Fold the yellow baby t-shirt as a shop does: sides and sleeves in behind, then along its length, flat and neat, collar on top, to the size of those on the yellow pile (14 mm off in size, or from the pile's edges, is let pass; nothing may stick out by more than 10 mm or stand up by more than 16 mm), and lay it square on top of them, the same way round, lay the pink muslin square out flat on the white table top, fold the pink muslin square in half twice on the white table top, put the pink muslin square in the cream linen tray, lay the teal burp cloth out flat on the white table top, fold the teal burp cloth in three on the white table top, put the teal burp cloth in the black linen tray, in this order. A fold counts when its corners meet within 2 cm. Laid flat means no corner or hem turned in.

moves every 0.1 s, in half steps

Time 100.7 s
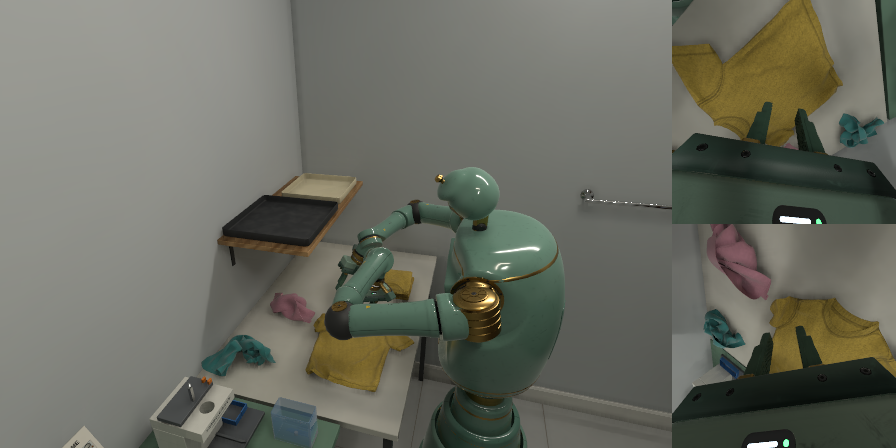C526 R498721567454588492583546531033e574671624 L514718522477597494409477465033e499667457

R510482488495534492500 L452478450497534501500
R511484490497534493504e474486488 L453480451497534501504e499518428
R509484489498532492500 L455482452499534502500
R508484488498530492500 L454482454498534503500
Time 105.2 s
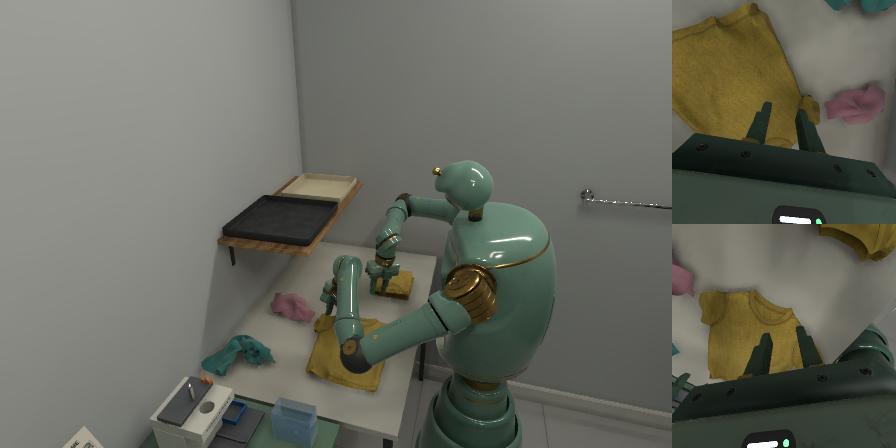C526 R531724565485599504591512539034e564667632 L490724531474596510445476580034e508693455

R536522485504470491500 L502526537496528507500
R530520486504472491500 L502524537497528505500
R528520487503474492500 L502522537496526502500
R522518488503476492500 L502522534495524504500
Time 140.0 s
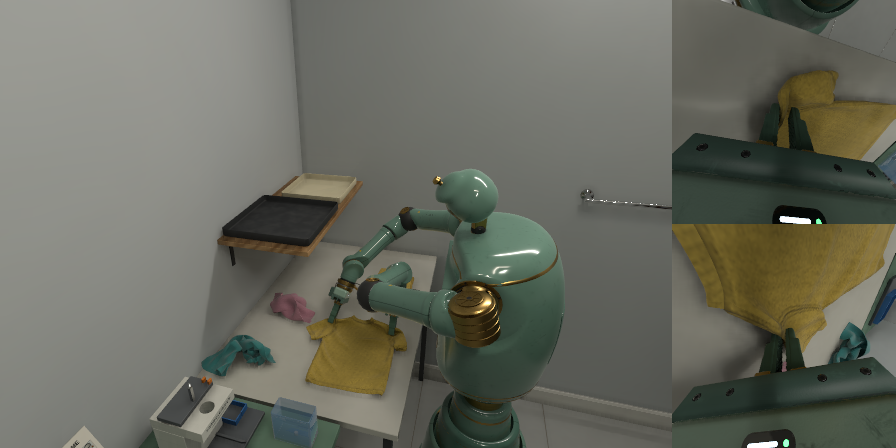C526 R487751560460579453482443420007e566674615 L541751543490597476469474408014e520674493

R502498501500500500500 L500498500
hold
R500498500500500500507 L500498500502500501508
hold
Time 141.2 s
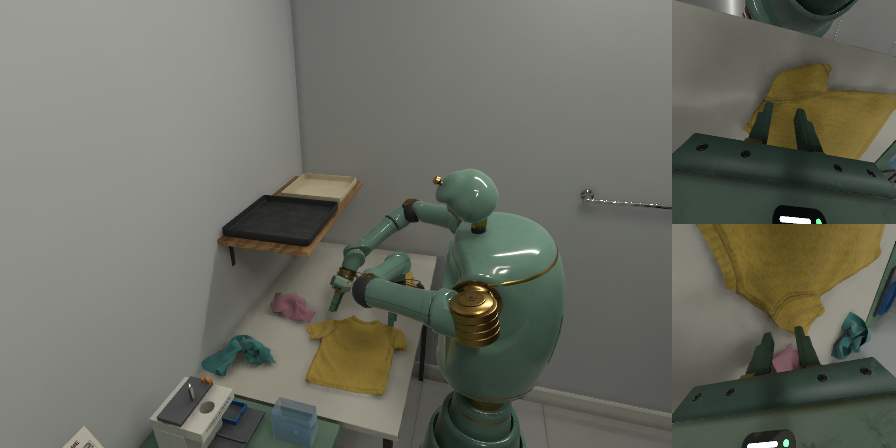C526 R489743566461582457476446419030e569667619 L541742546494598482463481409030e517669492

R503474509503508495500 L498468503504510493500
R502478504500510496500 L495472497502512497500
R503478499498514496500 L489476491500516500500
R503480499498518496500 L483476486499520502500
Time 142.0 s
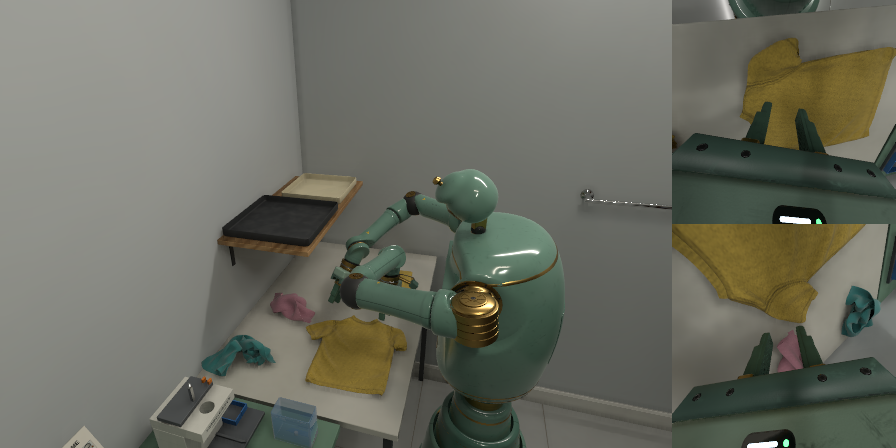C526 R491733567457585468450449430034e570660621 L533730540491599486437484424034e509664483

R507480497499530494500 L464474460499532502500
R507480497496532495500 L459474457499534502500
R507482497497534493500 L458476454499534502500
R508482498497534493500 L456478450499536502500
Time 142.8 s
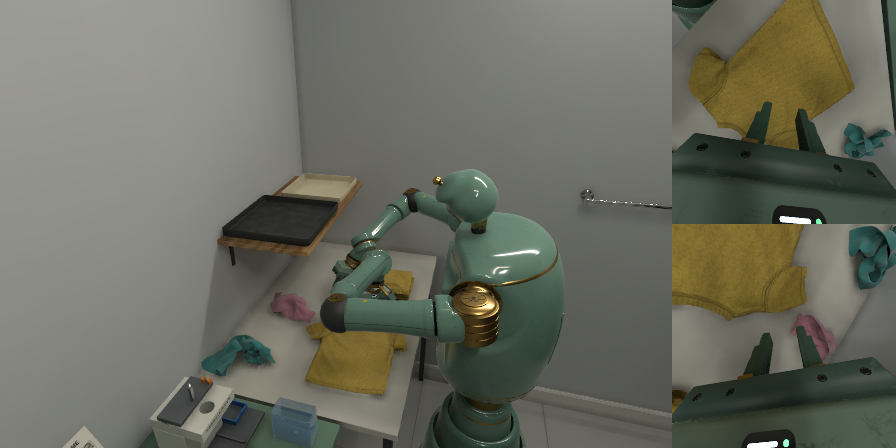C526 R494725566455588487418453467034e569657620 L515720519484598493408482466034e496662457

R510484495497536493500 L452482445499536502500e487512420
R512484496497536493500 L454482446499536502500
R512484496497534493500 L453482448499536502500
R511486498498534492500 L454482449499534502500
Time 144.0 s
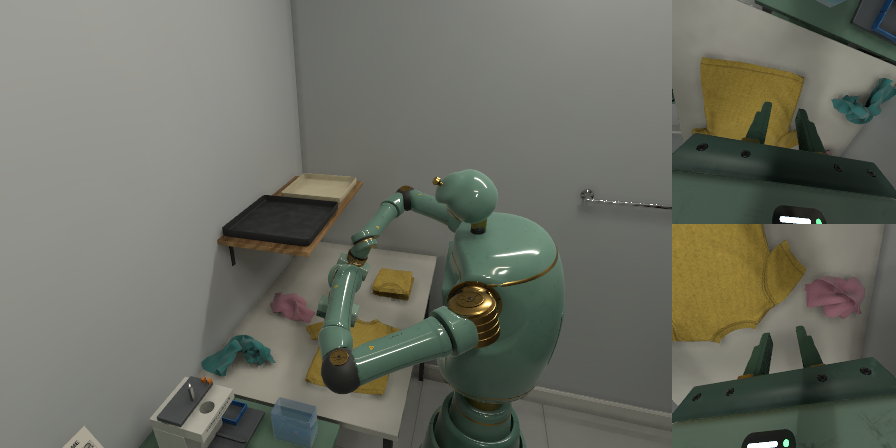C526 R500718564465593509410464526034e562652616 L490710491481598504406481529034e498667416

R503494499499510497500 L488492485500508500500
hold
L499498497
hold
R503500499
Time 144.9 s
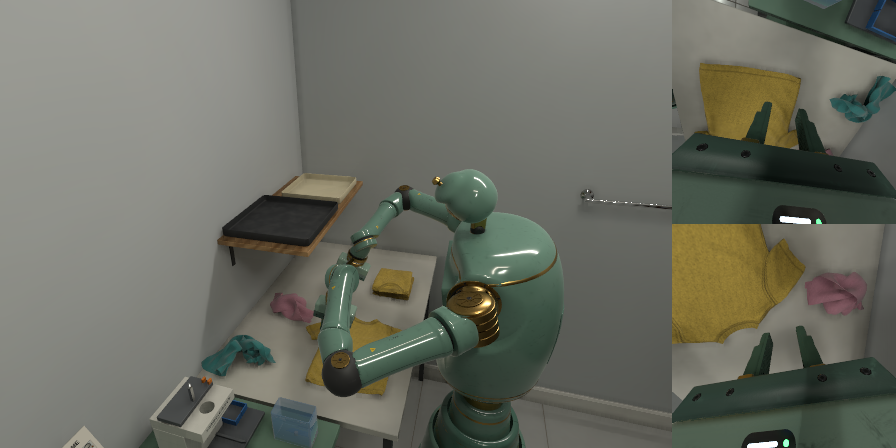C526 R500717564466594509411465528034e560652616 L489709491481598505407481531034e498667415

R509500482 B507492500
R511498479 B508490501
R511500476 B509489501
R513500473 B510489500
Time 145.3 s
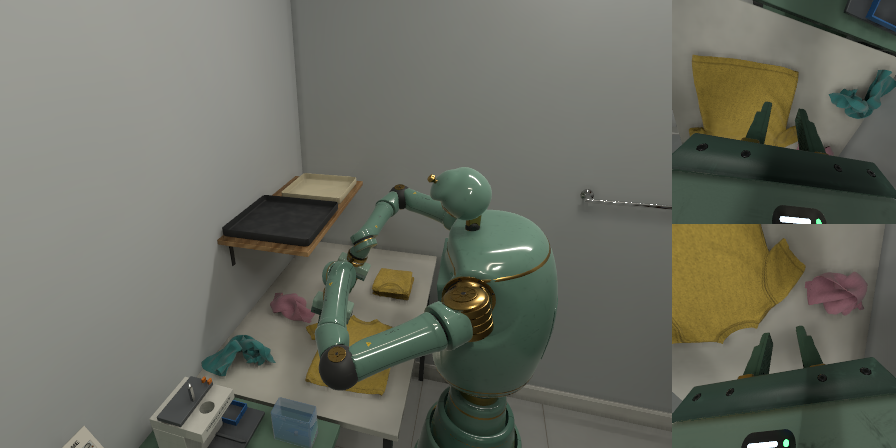C526 R500717564466594509411465528034e556652619 L487710495481598505407481531034e496667420

R513500473 B510489500
R512498474 B509489500
R512498474 B509490501
R511498479 B508491501
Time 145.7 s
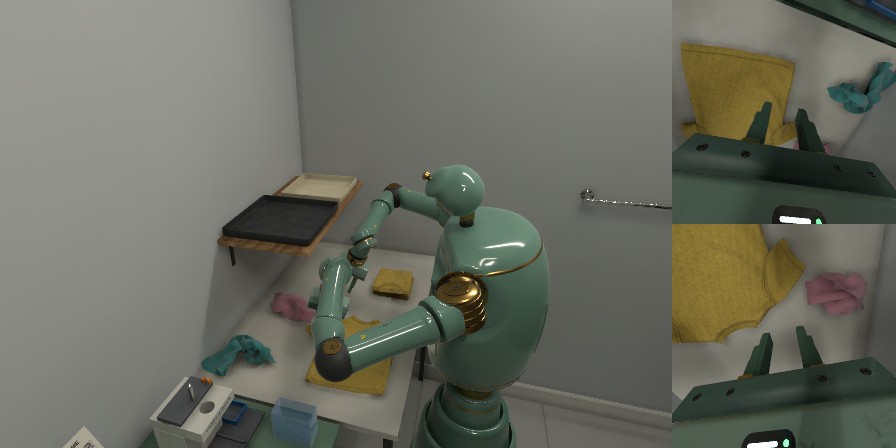C526 R500717564466594509411465528034e551652622 L485710500481598505407481531034e494667425

R507500481 B507492500
R507500485 B505494500
R505498492 B503496500
R503498495
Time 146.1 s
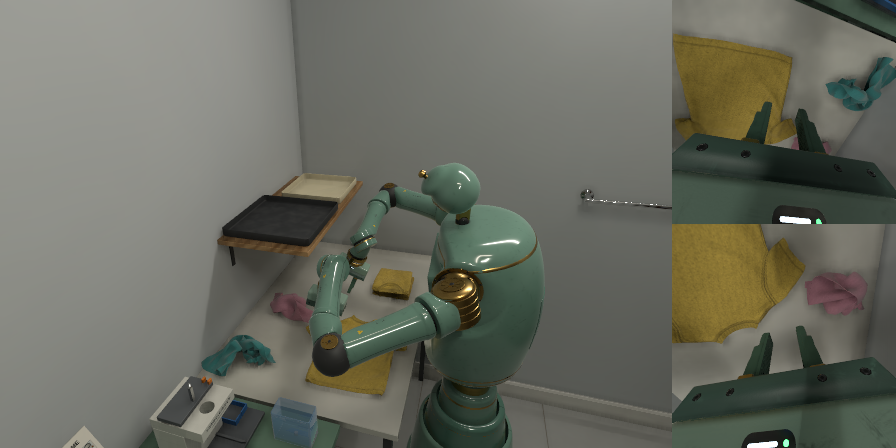C526 R500718564466594509411465528034e548652623 L483710504481598505407481531034e493667428

hold
hold
hold
hold
R495508497498500499503 L497508498499500497500
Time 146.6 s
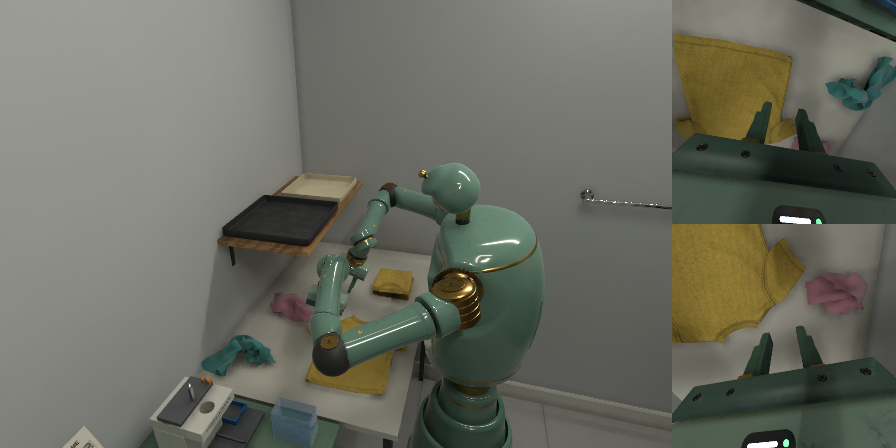C526 R500717564466594509411465528034e548652623 L483710504481598505407481531034e493667429

R490516493 L493518496498500496500
R485524493498500499495 L488524492499500494500
R483526494497500498500 L488528492497500493496
R482530491 L487530491498500492500
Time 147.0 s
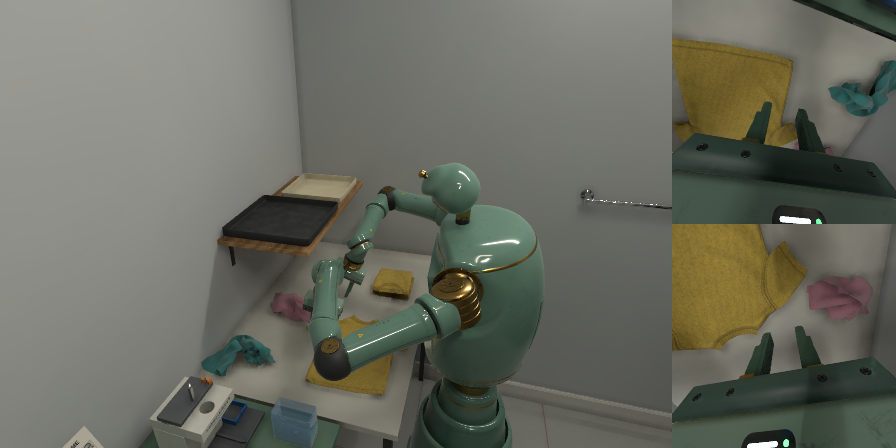C526 R497721563467594508410466529032e546655622 L481714503485599504406484531034e493670428

R480532490496498500500 L487534491498500492500
R478536490496498500500 L484536487497500491500
R476536489496500500500 L483538489497500491500
R476536489496500500500 L483538489497500491500
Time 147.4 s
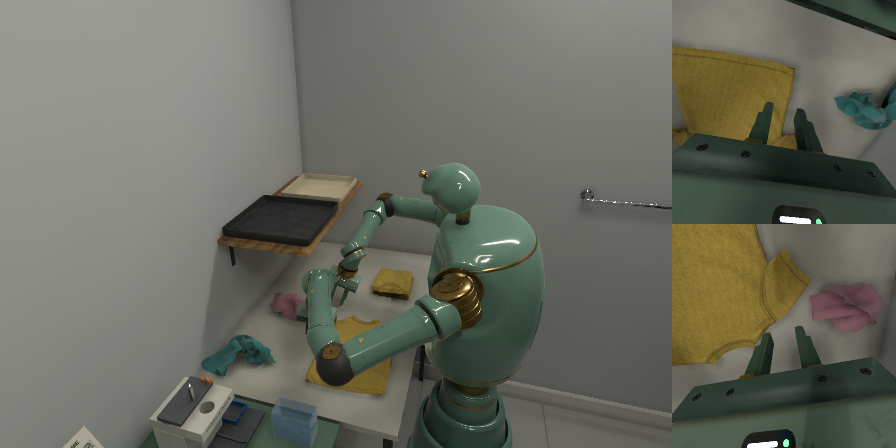C526 R493729561468595505410468529032e544661619 L478721501492600502406492532030e495675428

R476536489495500497500 L483540489497500491500
R474536488495500497500 L483540489497500491500
R476534489494500498500 L485538490498500492500
R476530489494500498500 L487538491497500493500
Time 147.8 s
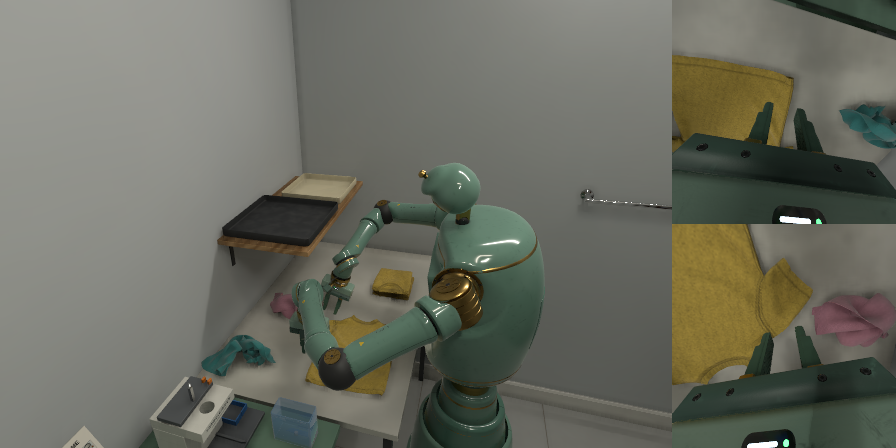C526 R486738558471596501409472531032e542667615 L473731499500600499405500532030e496679429

R477526492494498498500 L487536491497500493500
R477522492494498498500 L488536492499500494500
R478516493494500498500 L490534493498500496500
R480514494496500495500 L492530495499500497500
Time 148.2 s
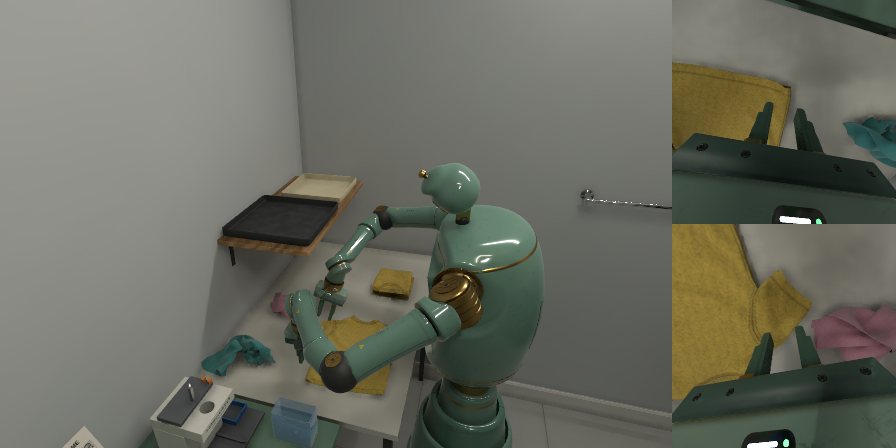C526 R482743557472596497408475531032e540671612 L471738497504600498405505532030e497682431

R480512494497500493500 L495528497
R477510495495500492500 L497526498500500500500
R477508495494498491500 L499526497
R476508496495498490500 L501524498
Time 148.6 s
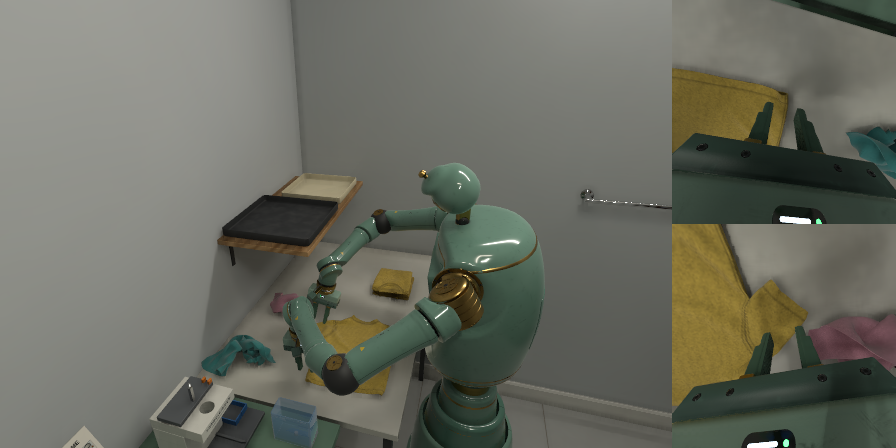C526 R476746556479598494407482531032e538672607 L470745496506600497405506532030e498685431

R477508495496500488500 L500522500
R476508496494500487500 L500518500
R478506498493498488500 L498514499
R479504499495498490500 L500506500
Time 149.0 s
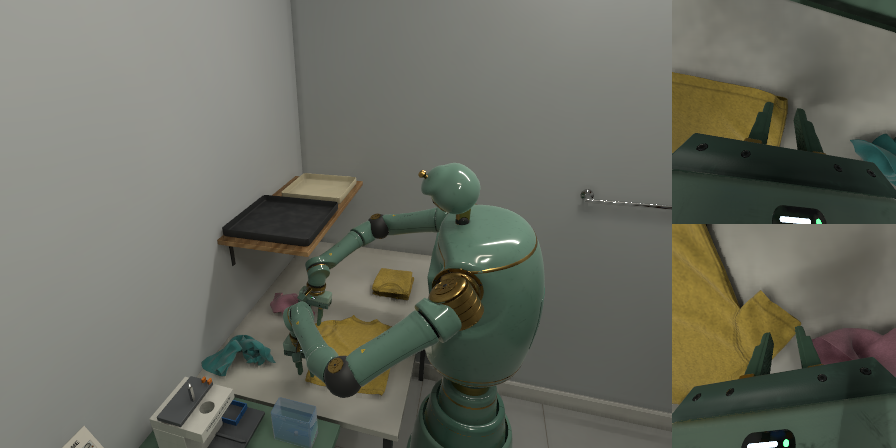C526 R471747555488599489405492531032e535674600 L469749496505600497405506532030e498688432

R482504498495500490500
R483504496495500492500
R485504497495500492500
R488504497497500493500
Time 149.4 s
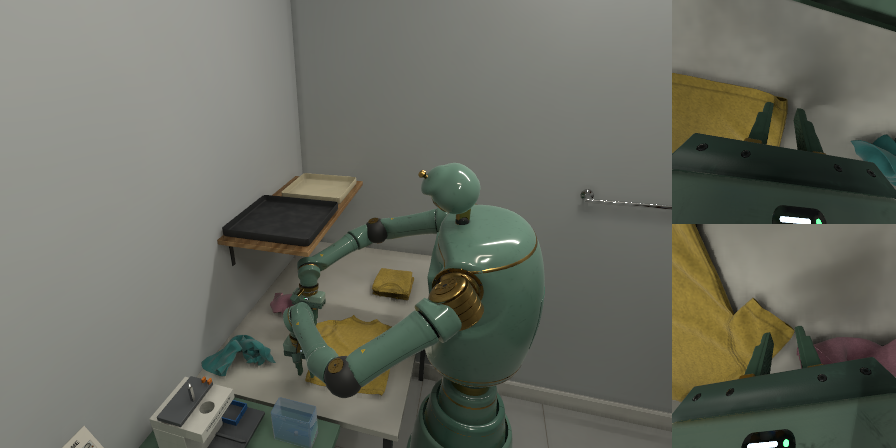C526 R467749555496599486405500531032e532675593 L469750496505600497405506532030e499688432

R492502497498500496500
R497500498
R499500502500500500500
hold
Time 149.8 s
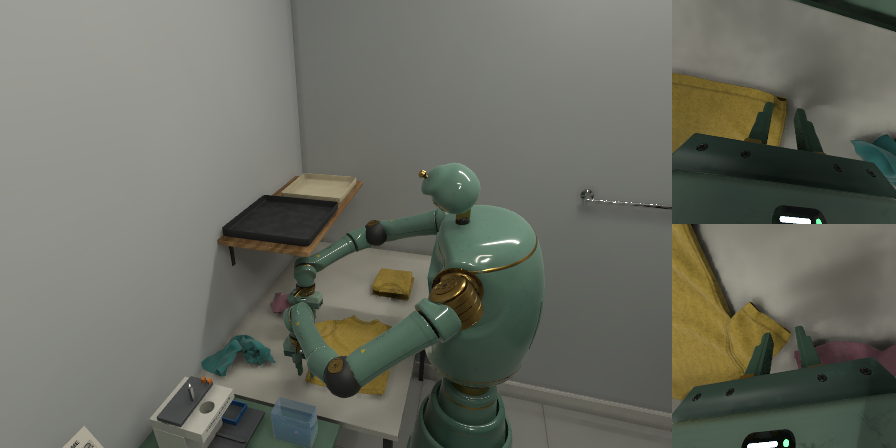C526 R466749554498599485405502531032e531675589 L469750496505600497405506532030e499688432

hold
R500500500 L500502500
R501504503 L501504498
R501508503 L503508499
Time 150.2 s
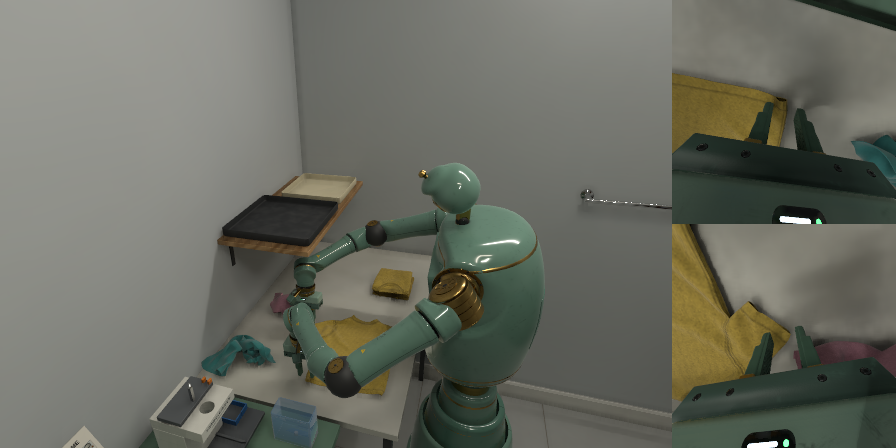C526 R466750555498599485405502531032e531675589 L469750496505600497405506532030e499688432

R502508504 L501508498
R503508502 L501508498
R502508504501500498500 L501508498
R501506503 L500508500
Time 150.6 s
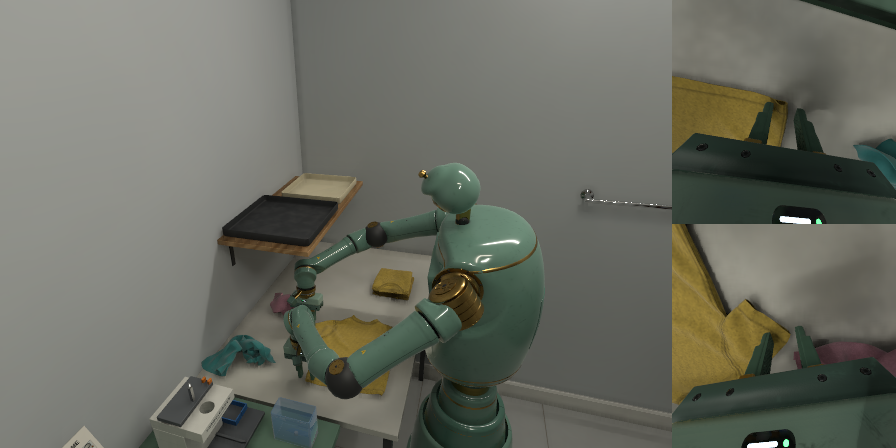C526 R466752555498599485405503531032e531676589 L470752496505600497405506532030e499689432

R502504501 L500504500
hold
hold
R501500498
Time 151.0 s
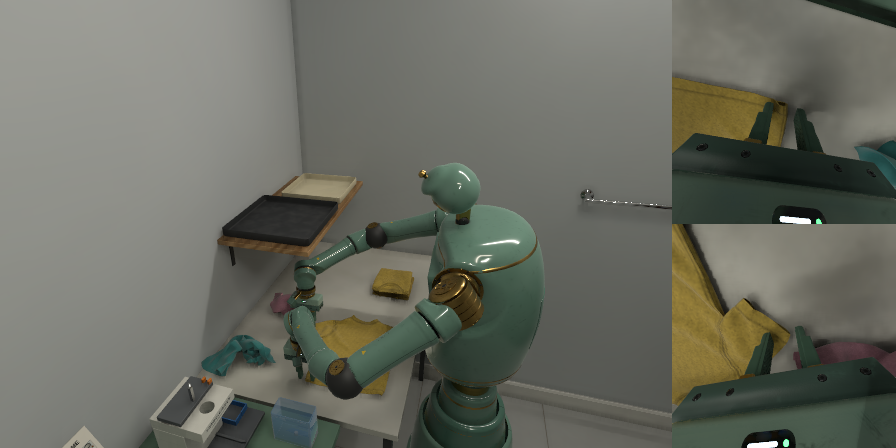C526 R466752556498599485405503531032e531677588 L470753496505600497405506532030e499689432

hold
hold
L502502501
R500502500
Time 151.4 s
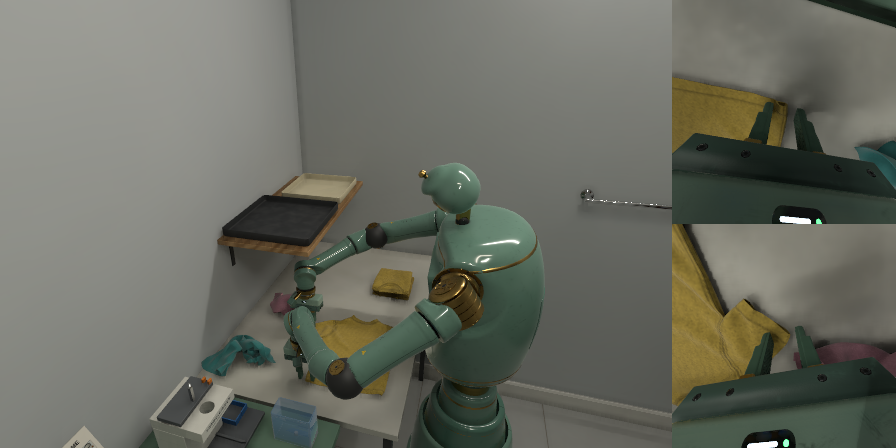C526 R466753555498599485405503531032e531677588 L469753496505600497405506532030e499689432

R500504500 L501504498
R501504498 L501504498
R503502499 L501504498
R503502499500500500496 L502502501500500500495
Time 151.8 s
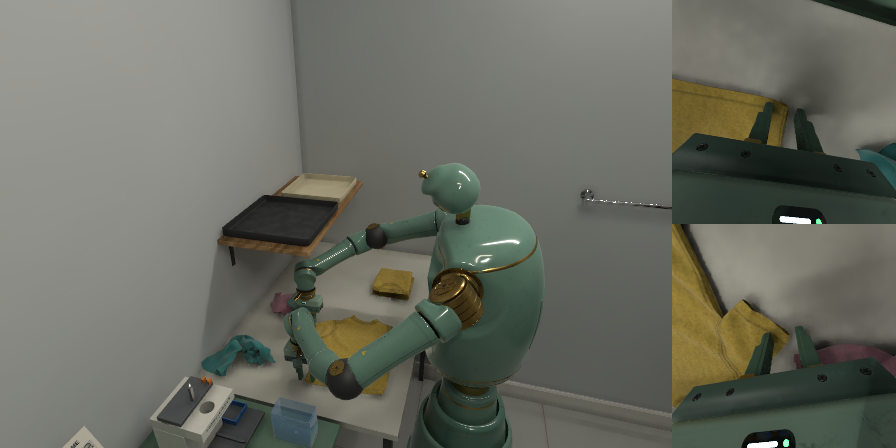C526 R466753555498599485405503531032e531677588 L470754496505600497405506532030e500690432

R503504499 L503504499
R504504498500500500491 L506504499500500500496
R507502497 L507504497
R506502499500500500492 L507504497500500500496
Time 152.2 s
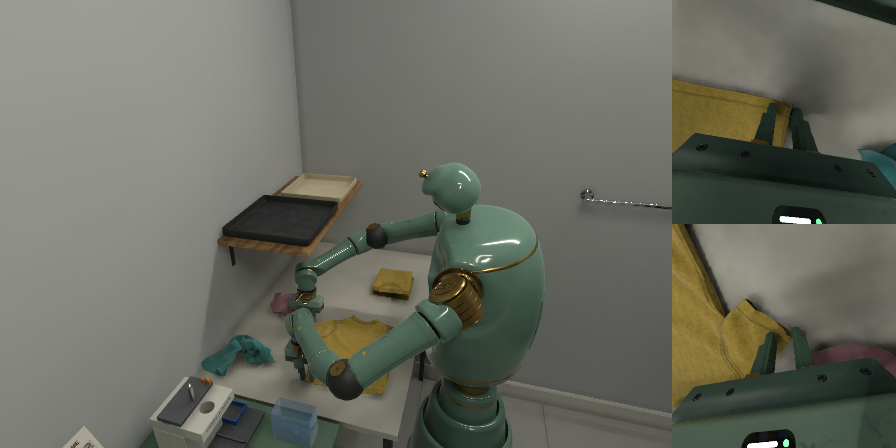C526 R467754555498599485405503531023e531677588 L470754496505600497405506532021e500690432

R506502499 L507504497
R506504499500500500494 L506504499501500498493
R507504497 L507504497
R506502499500500500497 L507504497500500500497
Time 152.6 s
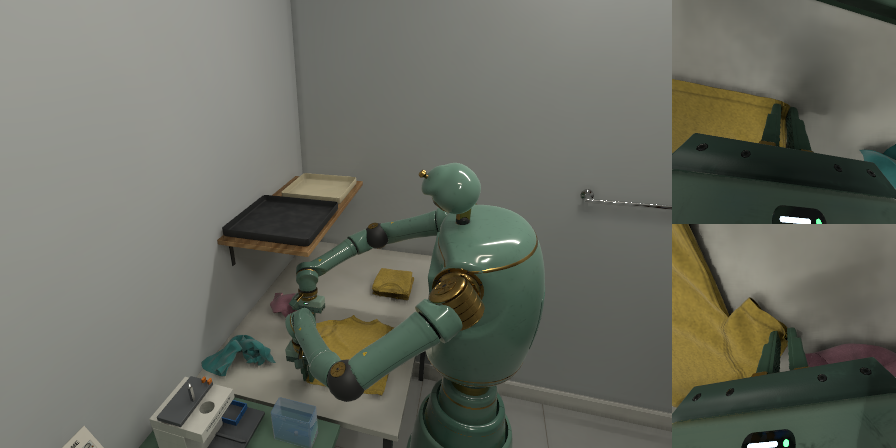C526 R468754555498599485405503531012e532677589 L471754495506600497405506532010e500690431

R506502499 L507504497
R506504499500498500497 L506504499498500499497
R508504498 L507502497
L507504497500500500500
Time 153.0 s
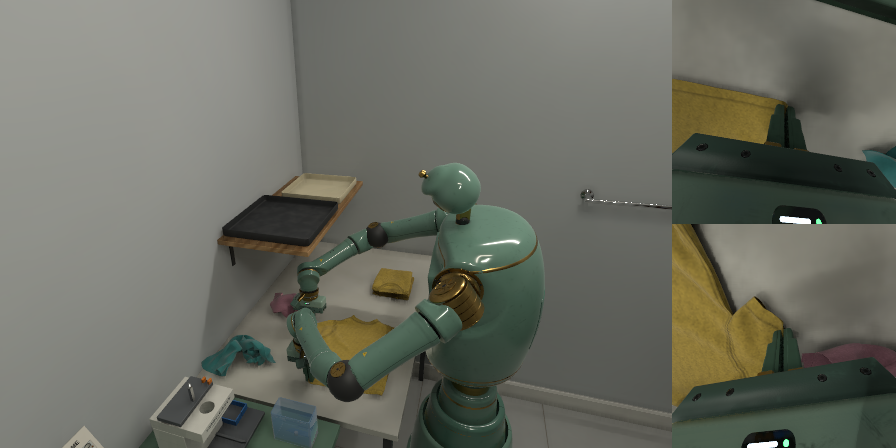C526 R469754554498599485405503530003e532677591 L472754495506600497406506532002e500690431

R506502499 L507504497
hold
R503504499
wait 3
R503502499 L503502499
hold
R503504499 L501504498
hold
hold
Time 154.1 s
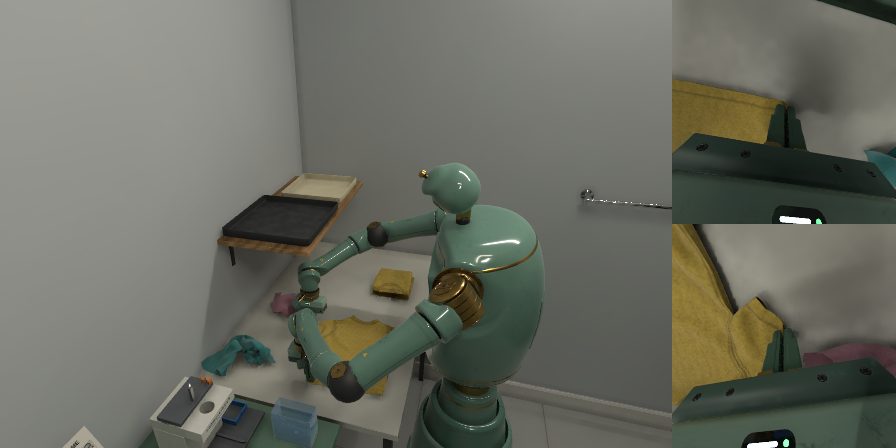C526 R470754554498599485405503530003e532677591 L473754495505600497406506532002e500690430

hold
hold
hold
L501502498
hold
L501504498
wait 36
R506498499501500503500 L503500499
R508492498503502507500 L503498499501500503500
R511484498503502509500 L506494499501500506500
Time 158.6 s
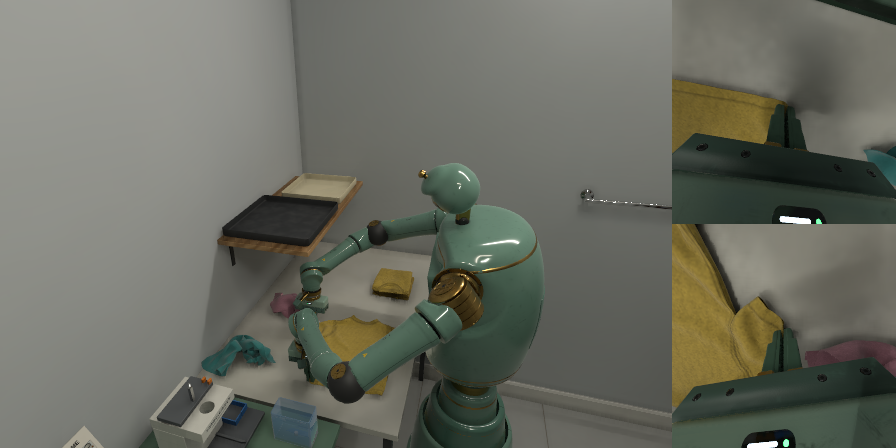C526 R471753554495599486405500531003e533677594 L473754495504600497405505532002e500690430

R512480496503500509500 L507490497503500507500
R514478497505500510500 L506488499503500507500
R515478495507502512500 L504488498502498508500
R516478494505502510500 L504488498502500508500
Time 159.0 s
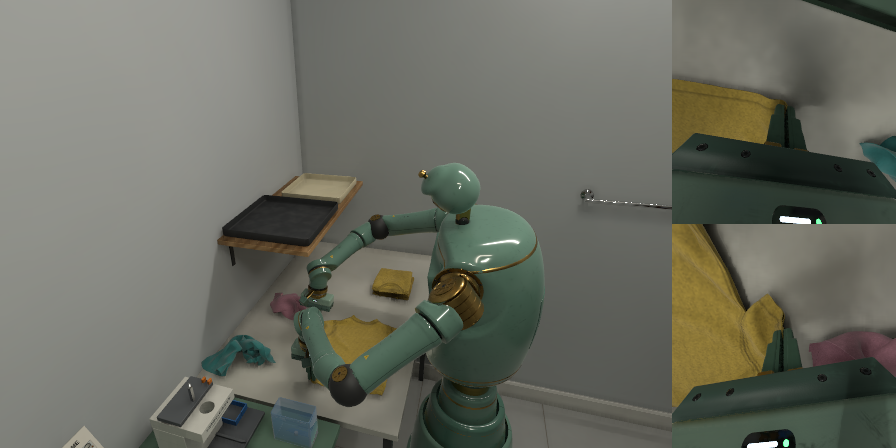C526 R474748553487599490406491532003e535674600 L474751495499600499405499532002e501689427

R516478494505500510500 L506490499503500509500
R518478495505500510500 L506490499503500509500
R518480495505502510500 L506492499502500508500
R520482494505502510500 L507492500503500507500
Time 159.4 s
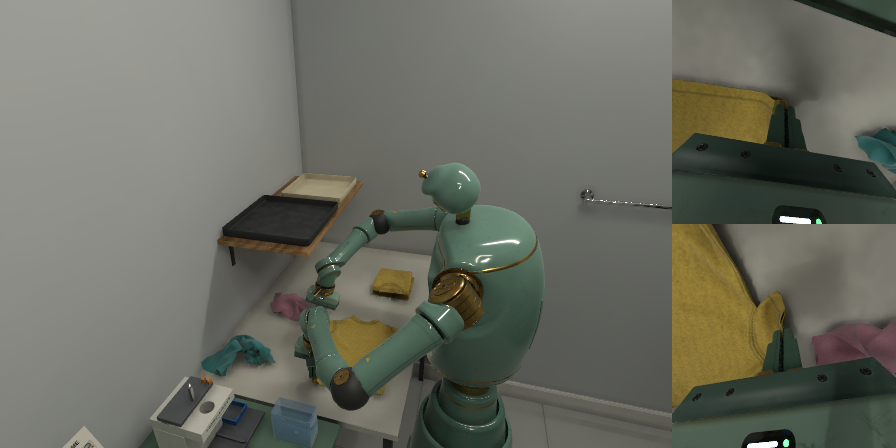C526 R477744552479598494407482532003e536671605 L475750494492600501406492532002e502689424

R520482494503500509500 L508494498503500507500
R523482494505500508500 L507494497503500509500
R526482493505500508500 L507494497503500509500
R527482491505500508500 L508494498503500509500
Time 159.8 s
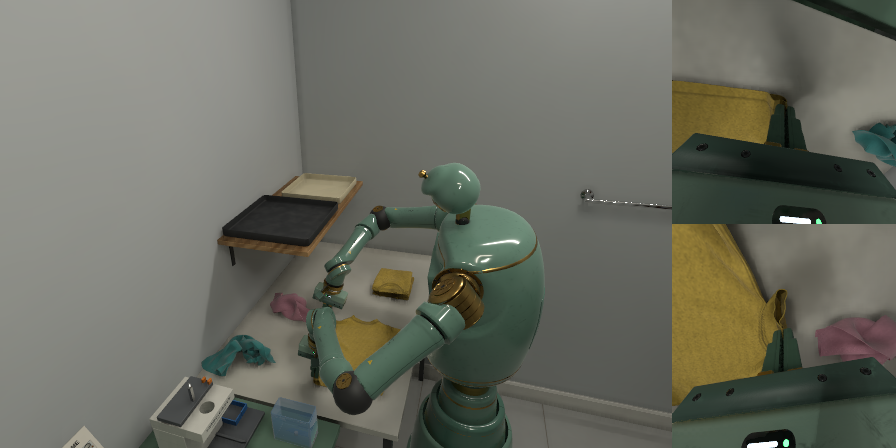C526 R482740550473596497408475531003e537669608 L476748494486599504406486532002e503689422

R527482491505502508500 L509494497502500508500
R529482492505502508500 L509494497502500508500
R529484492505500508500 L509494497503500509500
R529486492505500508500 L511496498503500509500
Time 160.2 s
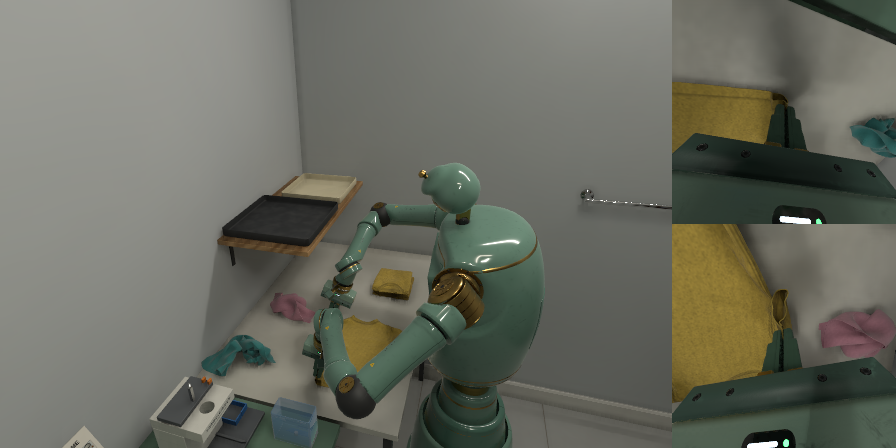C526 R488737549467594501410468531003e538666610 L478747493480598506407479531002e505689419

R530490491505500508500 L509496497503500509500
R530492491505500508500 L508498498503500509500
R530494491505500508500 L508498498503500509500
R532498492505502508500 L509498497502500511500
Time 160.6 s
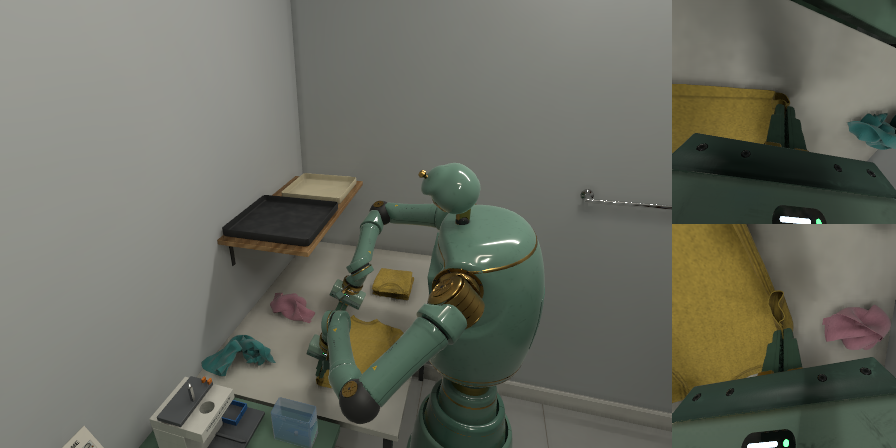C526 R494735547461592504413462530003e538664610 L480747493473596508409472531002e507690416

R533502490505502508500e492488490 L509500497502500511500
R534506488505500508500e488482485 L509502497503500509500
R535508490506500506500 L509504497503500509500
R535510490506500506500e487488480 L511504498502500511500
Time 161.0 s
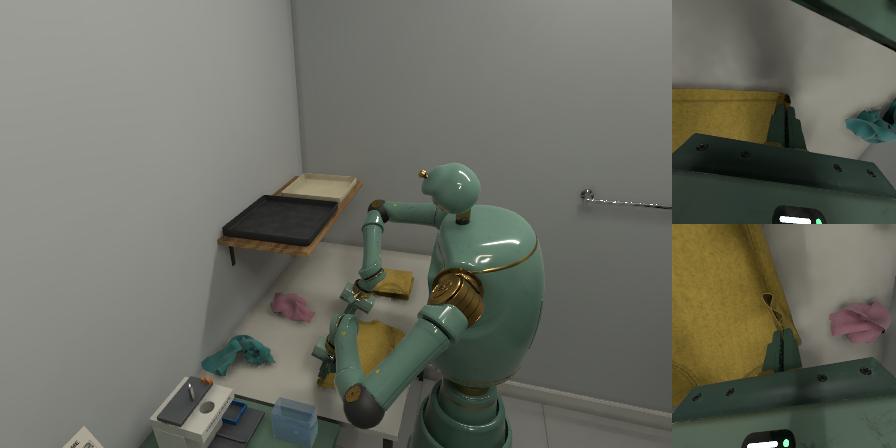C526 R502737545456590507415456529003e536662608 L482748492466594510411465530002e509691414

R535512490505500508500e485484476 L511504498502500511500
R534514491503502507500e484486473 L509502497504500512500
R533514490504502505500e480480465 L508504498505500510500
R530514491504500505500e477468454 L508504498503500509500
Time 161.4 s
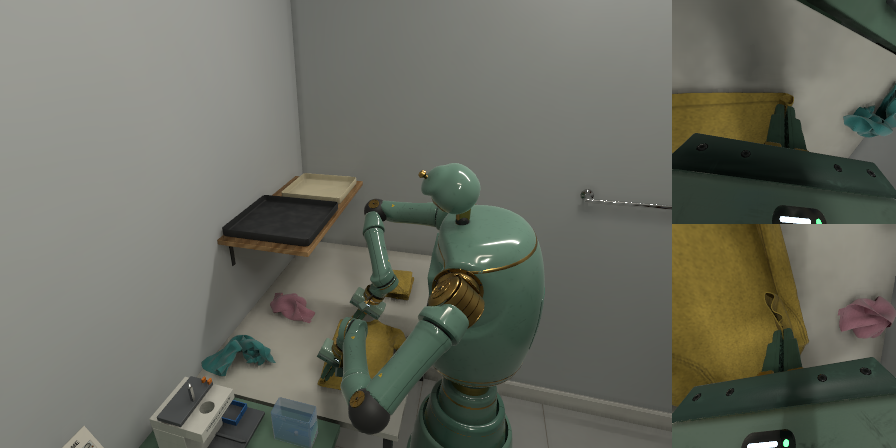C526 R508740542452587510418451528003e533659602 L484749492459590512414457529002e512692412

R527514491504500505500e477464447 L508504498502500508500
R526516493e480468446 L508504498502500508500
R523518494503500502500e483476446 L506504499503500509500
R522520495503502502500e484482444 L504504498503500509500
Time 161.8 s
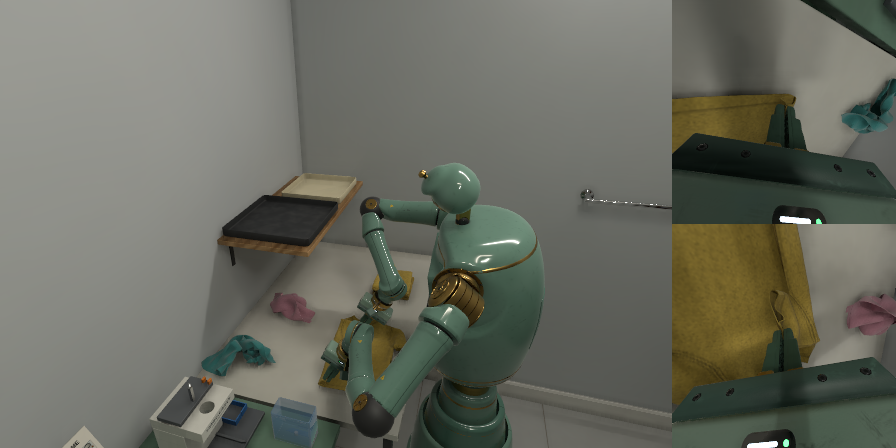C526 R513744541449585512419448527003e528652591 L485750491453587514417451528002e514694411

R522522495503502502500e486486441 L507506497502500508500
R520522494503500502500e489492443 L506506499503500507500
R519522493503500502500e491496444 L504506500503500507500
R519522493e493500448 L506506499503500507500
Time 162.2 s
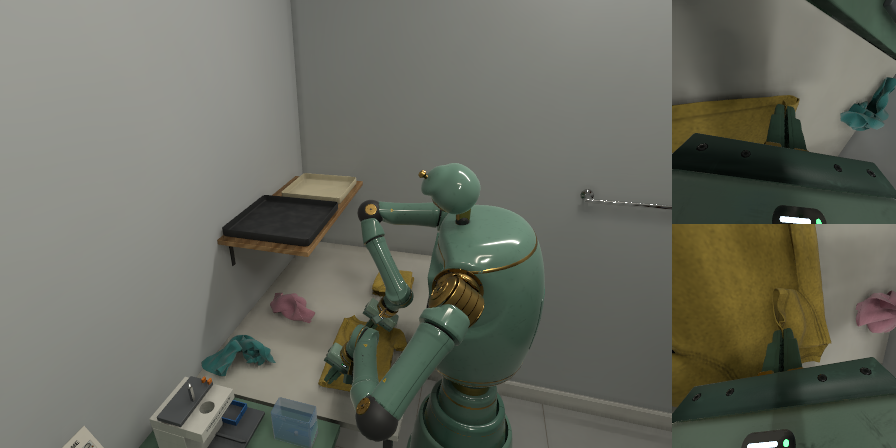C526 R518749540448584514420446527003e526650579 L486751491449585515420447527002e516695410

R518520495503500502500e496502455 L506504499503500507500
R512516496e498502463 L504504498501500506500
R511512498
hold
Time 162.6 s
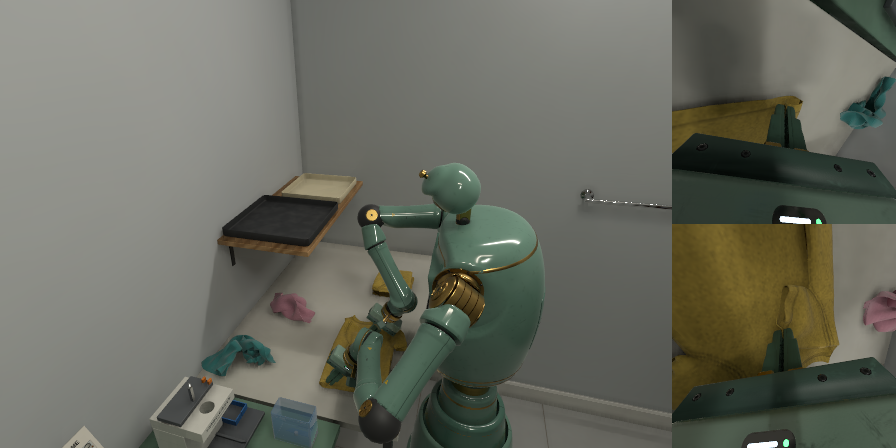C526 R520752539447584515421445526003e525651571 L487752491447583516421444526002e517696409

R502502501
hold
hold
R500498500500500500505
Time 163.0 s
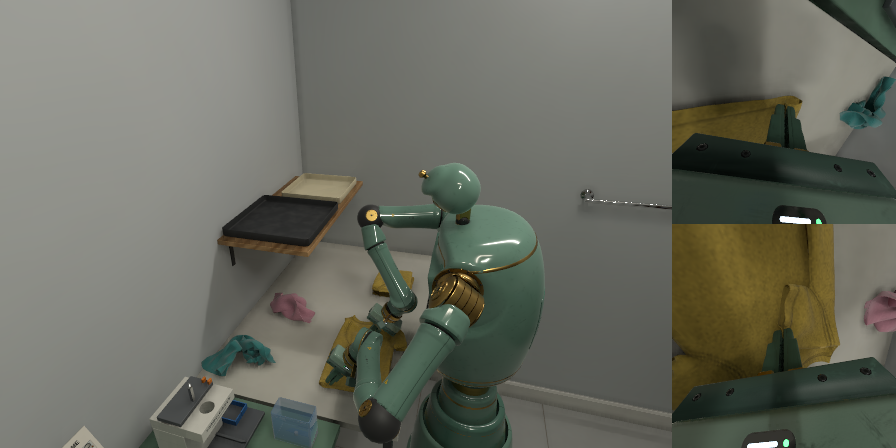C526 R520752539447584515421445526004e525651571 L487752491447583516421444526002e517696409

R497498501500500500508
R497496501 L502500501
R496496502500500500505
R496496502
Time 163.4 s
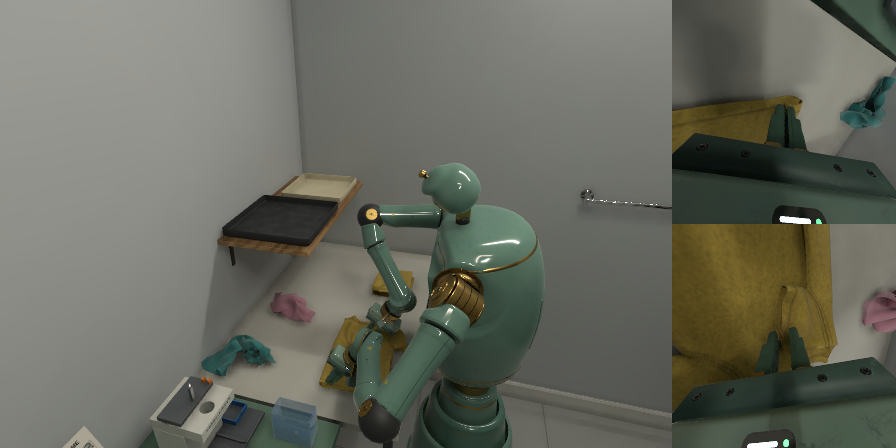C526 R519751539447584515420445526015e525650571 L487752491446583516421444526002e517696409

R497496501
R501494498501500498500
R507492497499500497500
R512490496497500493500
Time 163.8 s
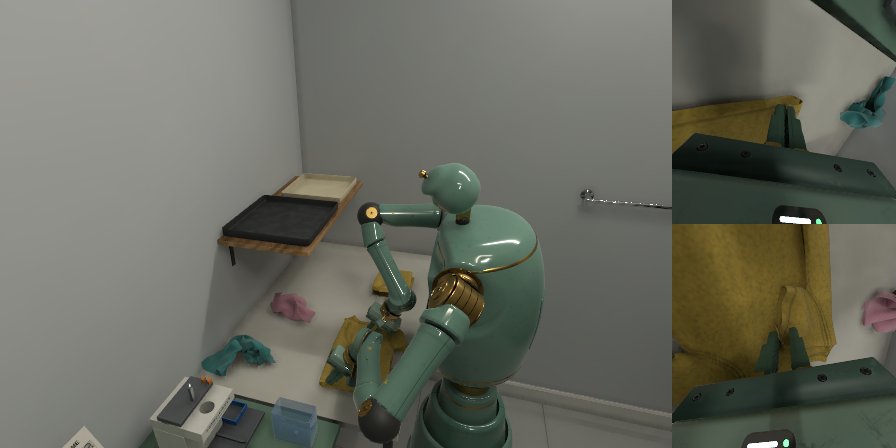C526 R520750539449585515420447526015e525649572 L487752491447583516421444526002e517696409

R517488496497500491500
R518486498498500489500
R518484495497500486500
R515484495497502486500e504480517
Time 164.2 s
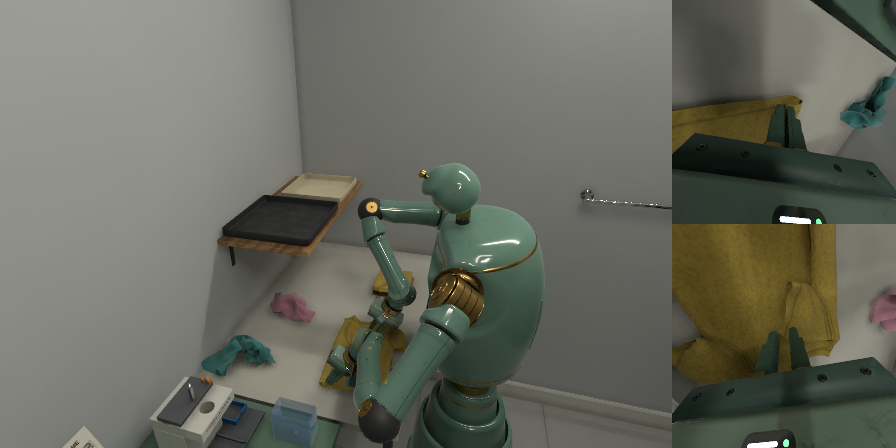C526 R523748538455589513416453527015e525647576 L487752491447583516421444526002e517696409

R509484497496500488497
R504484500498500489500
R501484506498500489497
R494480513495500490500
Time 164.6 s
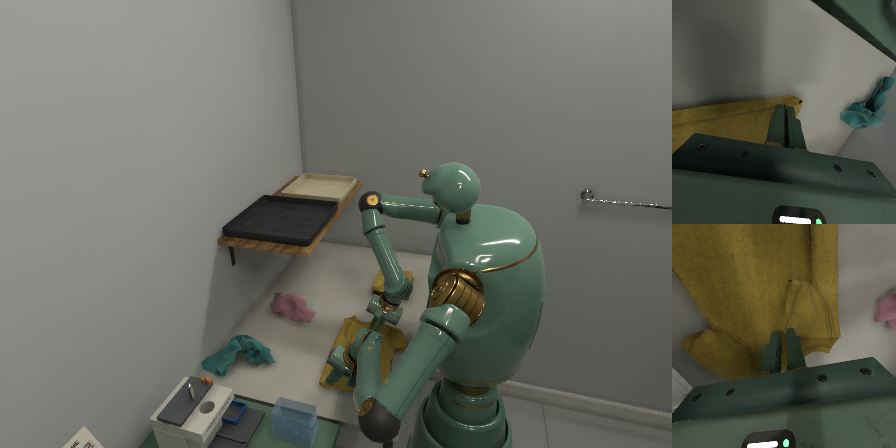C526 R524744539464593511412463528009e527643580 L487752491447583516421444526002e517696409

R491478518495500490500
R486478522498500489500
R482480524498500489500
R480482527495500490500
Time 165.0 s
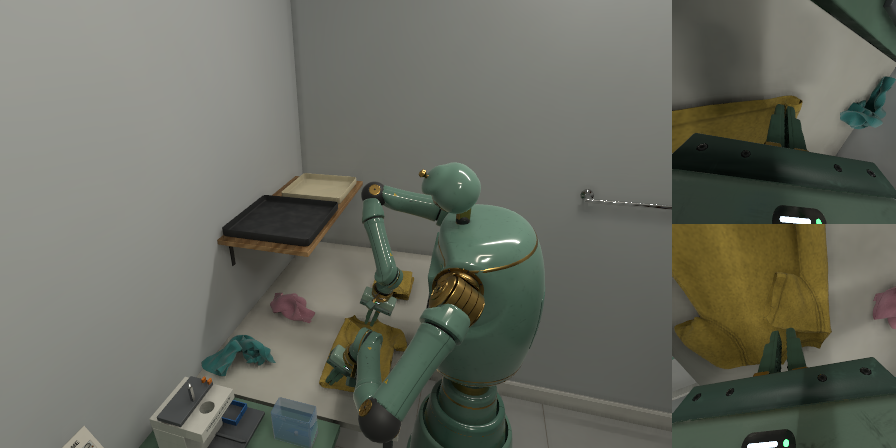C526 R521739543472596508409470529009e530637589 L487752491447583516421444526002e517696409

R482484529495500490491
R480488527498500489500
R479492525498500489500
R478498524496500488500
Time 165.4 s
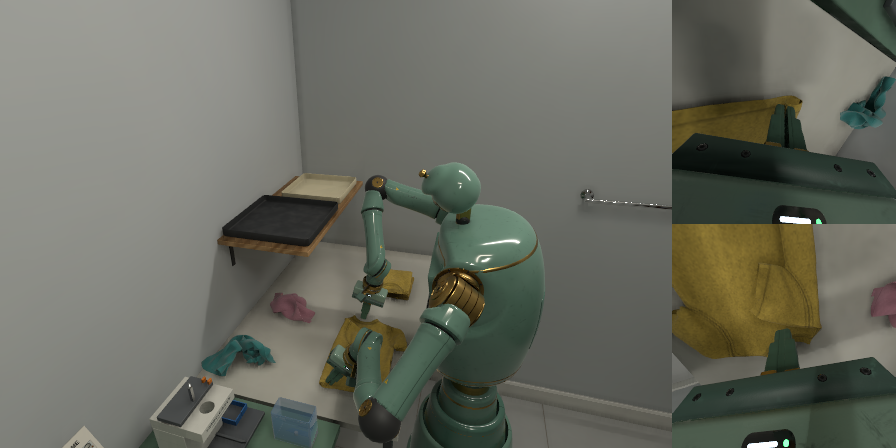C526 R516737549480598506407479530000e533634598 L487752491447583516421444526002e517696409

R475504524496500488500
R473506523496500488500e509514527
R471508522496500488500e509524530
R469510525496500488500
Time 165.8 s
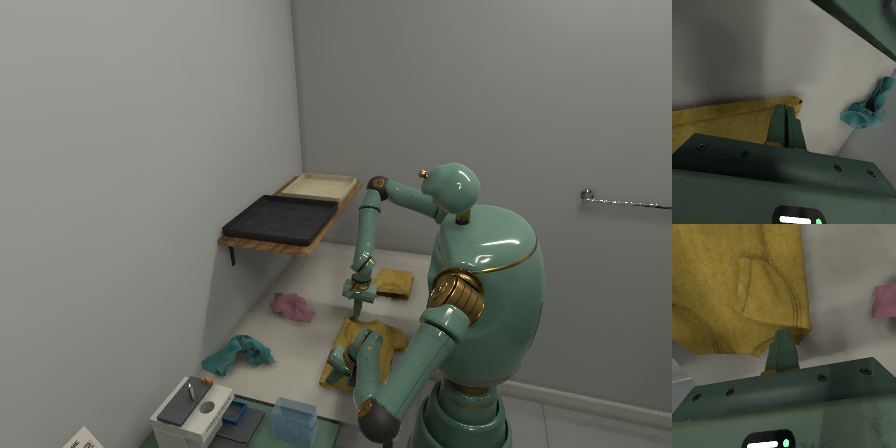C526 R510739554489599502405489530000e535637604 L487752491446583516421444526002e517696409

R469512525496500488500
R473514523498500489500
R474510521497500491500
R479508517497502493500
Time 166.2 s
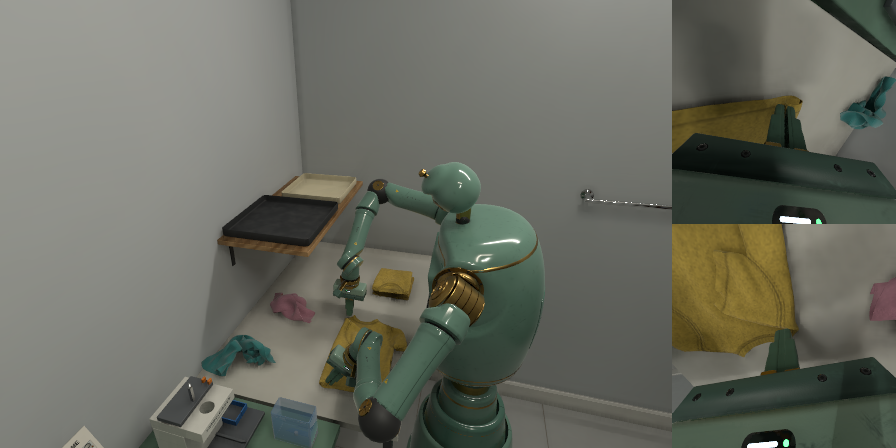C526 R504741559497600500405497531000e536641606 L487752491447583516421444526002e517696409

R485506512499500494500
R492502505499500497500
R497500501
hold
hold
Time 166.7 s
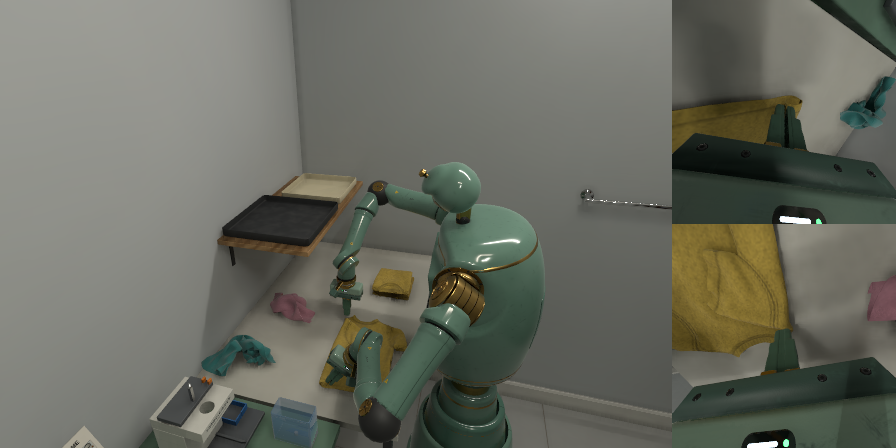C526 R503742560499600499405499531000e536643607 L487752491447583516421444526002e517696409

R500502500
R498506499
R498512499
R498514499
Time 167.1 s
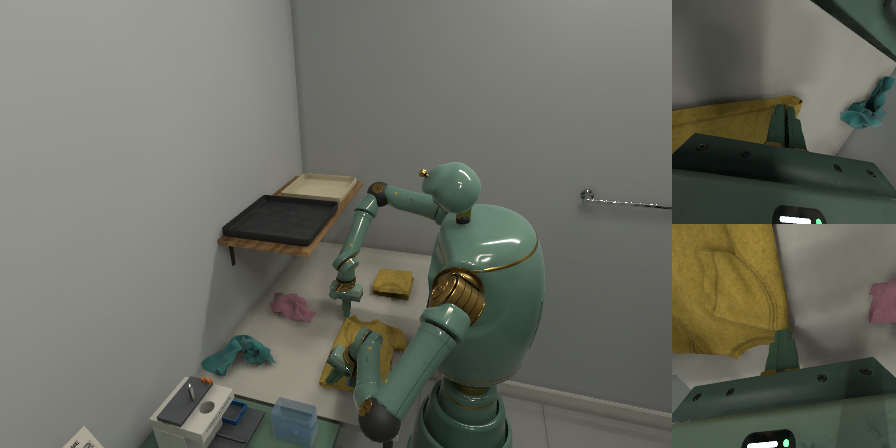C526 R502744560499600499405499531000e536644606 L487752491447583516421444526002e517696409

R498514499
R496516500e498522503
R496516500
R498516499e500526504
